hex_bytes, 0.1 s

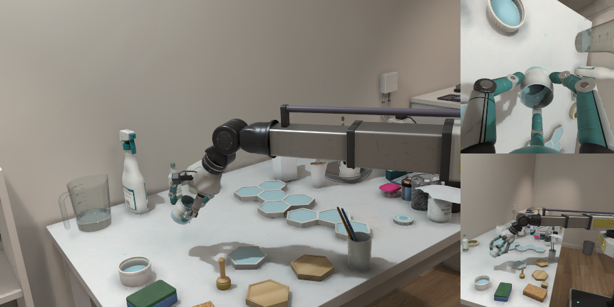R -151 479 1096, -54 80 28, -5 -36 93, 48, tips 0 -32 146, 27 15 146, -28 16 146. Camera 615, -2 30 95, 100 8 0

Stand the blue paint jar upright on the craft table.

6DD8627C480C7A4811C46800800800800800800800800800
